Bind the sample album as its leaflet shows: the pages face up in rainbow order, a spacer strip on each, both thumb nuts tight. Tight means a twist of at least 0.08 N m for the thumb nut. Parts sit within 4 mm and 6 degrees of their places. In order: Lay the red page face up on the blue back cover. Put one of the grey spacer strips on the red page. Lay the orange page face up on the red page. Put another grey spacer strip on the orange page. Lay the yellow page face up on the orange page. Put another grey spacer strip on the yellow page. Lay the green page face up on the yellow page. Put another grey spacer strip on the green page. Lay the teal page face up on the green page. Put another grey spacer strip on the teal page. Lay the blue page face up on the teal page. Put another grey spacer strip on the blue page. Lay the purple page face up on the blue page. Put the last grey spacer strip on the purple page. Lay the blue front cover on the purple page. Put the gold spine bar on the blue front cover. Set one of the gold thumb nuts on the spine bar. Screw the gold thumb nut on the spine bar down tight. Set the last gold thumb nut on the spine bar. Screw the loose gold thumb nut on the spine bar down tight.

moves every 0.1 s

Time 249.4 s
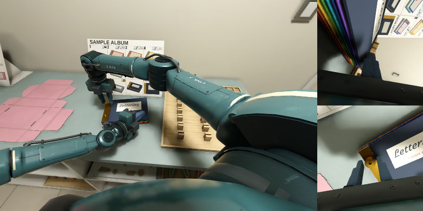C544 R434606372500600500600500493032e501545337 L480606354549527583509404526000e404555265 E464544

R500501500500445499500
R500501500500449500500
R500500501500468500500
R500500501500488500500
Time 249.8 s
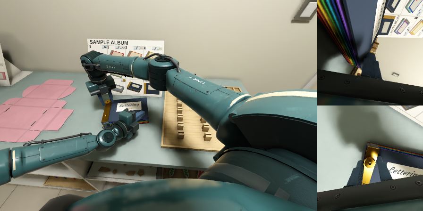C544 R434606372500600500582500557032e501544336 L480606354549527583509404526000e404555265 E464544

hold
hold
R500500500500500500482
hold
hold
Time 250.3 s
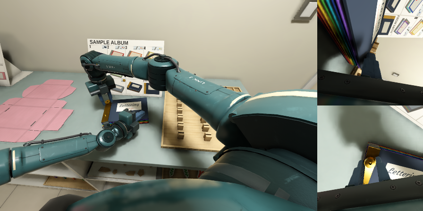C544 R434606372500600500581500558025e501544336 L480606354549527583509404526000e404555265 E464544

hold
R500500500499504500500
R500500500499522500500
R500500500500542500500
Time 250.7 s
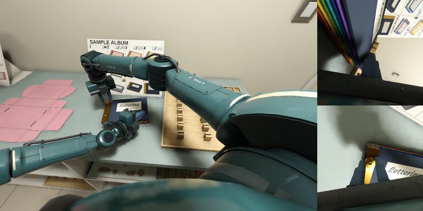C544 R434606372500600500588500548024e500544336 L480606354549527583509404526000e404555265 E464544

R500500500500552500500
R500500500500554500500e501505499
R500500501500554500500
R500500501500554500500
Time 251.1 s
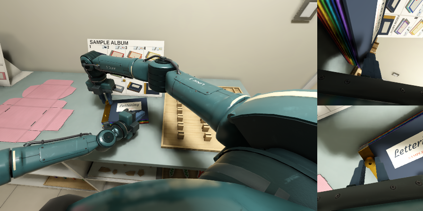C544 R434606371500600499596500473024e500546336 L480606354549527583509404526000e404555265 E464544

R500500501500554500500
R500500500500554500500
R500500500500554500500
R500500500500554500500
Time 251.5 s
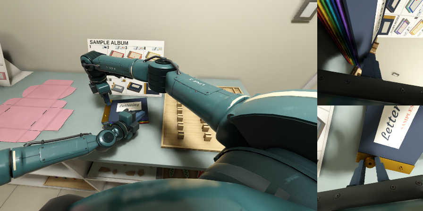C544 R435606371500600499549500413024e500546336 L480606354549527583509404526000e404556265 E464544

R500500500500554500500
R500500500500554500500
R500500500500554500500
R500500500500554500500
